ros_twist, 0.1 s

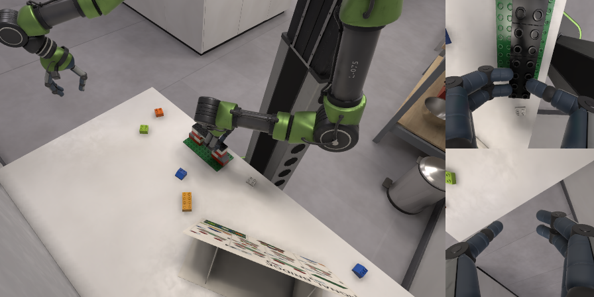R 645 -227 963, -1 0 -100, 100 1 -1, 46, tips 0 -33 146, 12 31 146, -12 31 146. L 194 47 847, -1 -2 -100, -89 -45 2, 15, tips 0 16 126, 12 -16 129, -12 -16 128. Base. Camera 464 594 1629, -28 -53 -80, -94 34 11

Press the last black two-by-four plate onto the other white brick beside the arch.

right_twist: {linear: {x: 0.000, y: 0.000, z: 0.000}, angular: {x: 0.00, y: 0.00, z: 0.00}}
right_gripper: {position: 0.046}
right_thumb: {thumb_x: 0.000, thumb_y: 0.000, thumb_z: 0.000}
right_index: {index_x: 0.000, index_y: 0.000, index_z: 0.000}
right_middle: {middle_x: 0.000, middle_y: 0.000, middle_z: 0.000}
left_twist: {linear: {x: 0.002, y: 0.000, z: 0.035}, angular: {x: 0.00, y: 0.00, z: 0.00}}
left_gripper: {position: 0.015}
left_thumb: {thumb_x: 0.000, thumb_y: 0.026, thumb_z: 0.005}
left_index: {index_x: 0.000, index_y: -0.024, index_z: 0.005}
left_middle: {middle_x: 0.000, middle_y: -0.024, middle_z: 0.005}
cmd_vel: {linear: {x: 0.000, y: 0.000}, angular: {z: 0.00}}
